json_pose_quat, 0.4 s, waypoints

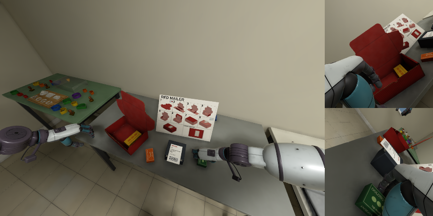R 462 -261 807, 30 -10 -95, 30 95 0, 56, tips 22 19 153, 30 96 155, 6 94 155. L 496 438 965, 19 -16 -97, -74 63 -25, 42, tips 21 -27 153, 30 -90 155, 6 -89 154. Base. Head 0 42. Camera 157 0 1516, 74 0 -67, 0 -100 0
{"right": {"position": [0.462, -0.261, 0.807], "rotation": [0.156, 0.151, 0.976, -0.025], "gripper": 0.056, "thumb": [0.022, 0.019, 0.153], "index": [0.030, 0.096, 0.155], "middle": [0.006, 0.094, 0.155]}, "left": {"position": [0.496, 0.438, 0.965], "rotation": [0.054, -0.417, 0.900, -0.116], "gripper": 0.042, "thumb": [0.021, -0.027, 0.153], "index": [0.030, -0.090, 0.155], "middle": [0.006, -0.089, 0.154]}, "base": [0.000, 0.000, 0.000], "head": [-0.002, 0.735]}

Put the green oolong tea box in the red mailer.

{"right": {"gripper": 0.038, "thumb": [0.022, 0.021, 0.153], "index": [0.030, 0.091, 0.155], "middle": [0.006, 0.090, 0.154]}, "left": {"rotation": [0.053, -0.416, 0.900, -0.115], "index": [0.030, -0.089, 0.155]}}
